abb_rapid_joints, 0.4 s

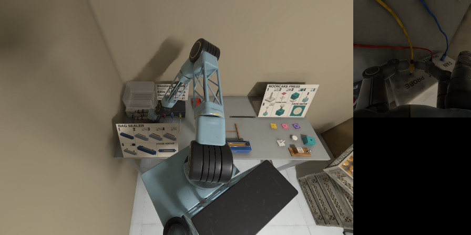R joints 37 76 31 113 -8 -20 -82, 684 27 44, 44 36 -83, 41 74 54, 8, tips 0 -17 158, 30 118 163, 0 14 160, -30 124 157. Torso joints 804. Base. Head -32 57. Camera 0 166 1091, 46 -28 -84, -52 -85 0
MoveAbsJ [37.0,76.5,30.6,113.3,-8.1,-19.8,-82.0], vmax, fine, tool0;
g_MoveTo 7.7;
Set_thumb [0.0,-17.2,157.6];
Set_index [30.3,117.6,163.2];
Set_middle [0.0,13.8,160.1];
Set_ring [-30.3,123.9,157.4];
Set_torso [803.5];
Set_base [0.0,0.0,0.0];
Set_head [-31.6,57.3];

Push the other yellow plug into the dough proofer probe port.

MoveAbsJ [37.2,76.9,30.6,112.0,-8.5,-18.9,-81.9], vmax, fine, tool0;
g_MoveTo 0.0;
Set_thumb [0.0,-12.1,155.6];
Set_index [30.3,122.2,159.0];
Set_middle [0.0,4.7,155.8];
Set_ring [-30.3,123.9,157.3];
